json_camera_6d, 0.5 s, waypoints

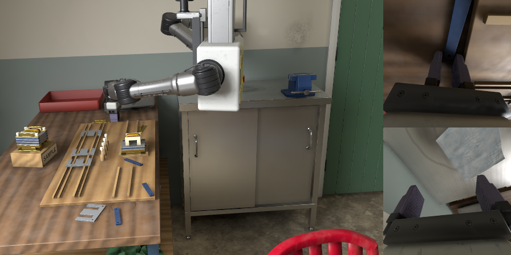R 187 -444 2408, 3 94 35, -16 35 -92, 94. L -397 -42 2130, 2 94 35, -9 35 -93, 20. Base. Camera 703, -2 -94 -35
{"right": {"position": [0.187, -0.444, 2.408], "rotation": [0.987, 0.033, -0.160, -0.161, 0.345, -0.925], "gripper": 0.094}, "left": {"position": [-0.397, -0.042, 2.130], "rotation": [0.996, 0.011, -0.091, -0.090, 0.347, -0.934], "gripper": 0.020}, "base": [0.000, 0.000, 0.000]}

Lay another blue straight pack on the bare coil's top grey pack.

{"right": {"position": [0.187, -0.444, 2.408], "rotation": [0.987, 0.033, -0.160, -0.161, 0.345, -0.925], "gripper": 0.094}, "left": {"position": [-0.397, -0.038, 2.131], "rotation": [0.996, 0.012, -0.091, -0.090, 0.347, -0.934], "gripper": 0.000}, "base": [0.000, 0.000, 0.000]}
